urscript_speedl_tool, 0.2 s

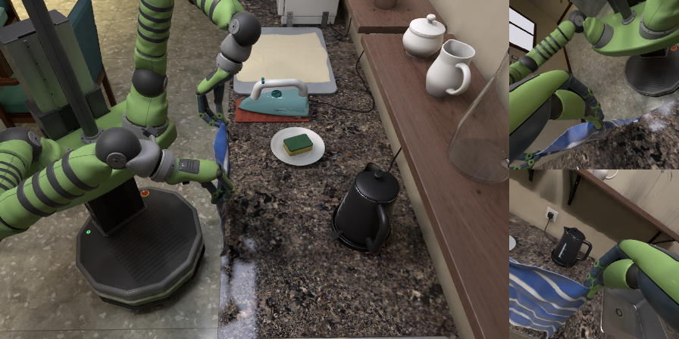R -81 670 495, 26 96 5, 96 -26 1, 0, tips 14 35 146, 24 45 145, 6 45 144. L -83 672 755, 19 95 -26, 98 -17 9, 0, tips 14 -35 146, 24 -48 144, 7 -49 144. Camera 991, 1 76 65, 100 -1 0

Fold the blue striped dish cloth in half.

speedl(in_tool([0.003, -0.085, 0.000, 0.00, 0.00, 0.00]), a=5) # right
rq_move(255) # right
set_thumb([0.000, 0.000, 0.000]) # right
set_index([0.000, 0.000, 0.000]) # right
set_middle([0.000, 0.000, 0.000]) # right
speedl(in_tool([0.012, -0.084, 0.006, 0.05, 0.01, -0.01]), a=5) # left
rq_move(255) # left
set_thumb([0.000, 0.000, 0.000]) # left
set_index([0.000, 0.000, 0.000]) # left
set_middle([0.000, 0.000, 0.000]) # left
